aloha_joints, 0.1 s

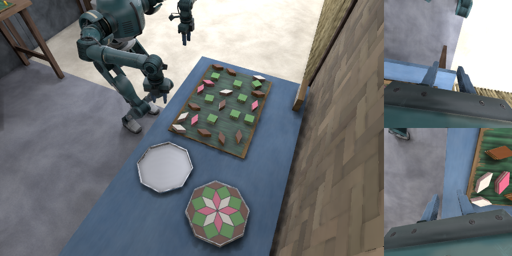R joints 113 42 -116 63 -69 89 -100, 568 -348 111, -1 3 -100, 89 45 1, 41. L joints 106 36 -92 109 -75 92 -100, 406 113 114, 0 0 -100, -12 99 0, 41. Torso joints 255. Base. Camera 1110 -894 902, -33 50 -80, 84 55 0
[1.858, 0.628, -1.613, 1.911, -1.313, 1.613, -1.739, 0.38, 1.969, 0.734, -2.016, 1.097, -1.205, 1.556, -1.740, 0.37, 0.255, 0.000, 0.000, 0.000]

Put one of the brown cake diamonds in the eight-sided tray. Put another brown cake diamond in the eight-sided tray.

[1.859, 0.628, -1.613, 1.911, -1.311, 1.614, -1.739, 0.38, 1.990, 0.718, -2.049, 1.079, -1.199, 1.555, -1.751, 0.37, 0.255, 0.000, 0.000, 0.000]
